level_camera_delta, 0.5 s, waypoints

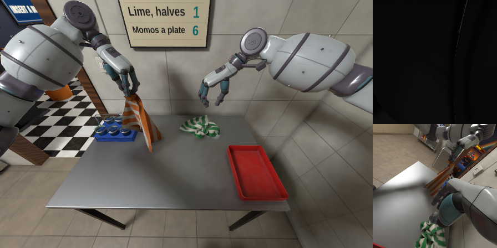R 118 315 482, 1 100 0, -100 1 1, 26, tips 20 35 153, 31 83 155, 5 79 155. L -245 257 472, 0 100 0, -92 0 39, 0, tips 19 -46 154, 30 -62 155, 5 -60 154. Base. Head 0 43. Camera 1501, 0 68 73, 100 0 0

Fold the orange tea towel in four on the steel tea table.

R599554477500513500515t501493500i499506500m500509500 L574411470500500500500t507464485i498523489m502510495 B500500500
